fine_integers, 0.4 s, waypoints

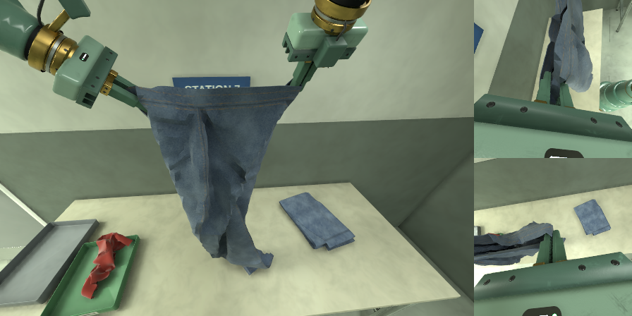R 462 -179 1672, 56 1 -83, 6 -100 3, 3. L 462 148 1642, 32 -68 -66, -89 2 -45, 10. Base. Head -6 34. Camera 100 -9 1736, 82 -8 -57, -10 -99 0
46193,-17912,167197,29905,1023,9127,251,46226,14772,164163,16963,-20901,11877,1003,0,0,0,-1002,6008

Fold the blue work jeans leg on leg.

45927,-17614,167901,29919,-91,9410,463,46329,15340,167316,17342,-21381,12193,533,-1,20,1,-1002,6011
